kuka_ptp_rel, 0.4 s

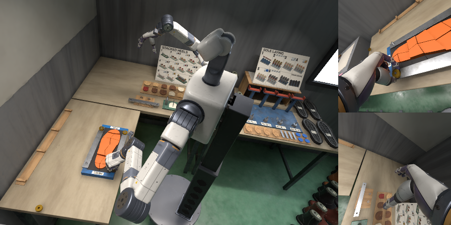R joints 72 62 -43 112 -112 94 -141, 538 -317 432, 0 0 -100, 100 0 0, 96, tips 15 -12 123, 21 106 124, 4 106 125, -13 107 122, -28 104 102. L joints 5 62 -54 131 0 -85 101, 349 294 52, 0 0 -100, -83 -56 0, 5, tips 1 -33 124, 28 -60 126, 7 -45 70, -10 -42 62, -22 -41 56. Torso joints 816. Camera -39 786 1066, 22 -70 -68, -89 -43 16

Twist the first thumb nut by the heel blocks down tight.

R: PTP_REL {A1 -0.02, A2 0.05, A3 0.02, A4 0.03, A5 0.03, A6 -0.02, A7 0.00}
L: GRIP(10.6)
L: SET_thumb({thumb_x -7.3, thumb_y 16.8, thumb_z 2.0})
L: SET_index({index_x 7.1, index_y -16.4, index_z 3.9})
